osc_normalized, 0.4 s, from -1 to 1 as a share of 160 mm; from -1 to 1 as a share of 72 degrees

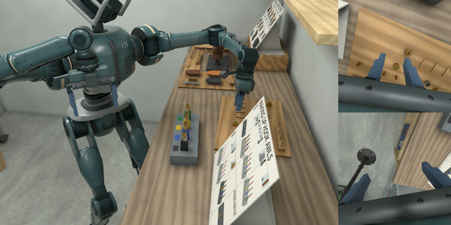R 428 -217 1114, 13 0 -99, 26 97 4, 110. L 483 362 953, -3 -11 -99, -77 64 -5, 38. Base. Camera 1252 -540 1565, -71 51 -48, 59 80 -2

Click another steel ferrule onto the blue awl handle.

[-0.003, -0.001, 0.002, 0.000, -0.007, 0.000, -1.00, 0.029, 0.612, -0.204, 0.064, -0.022, -0.062, 0.30, 0.000, 0.000, 0.000]
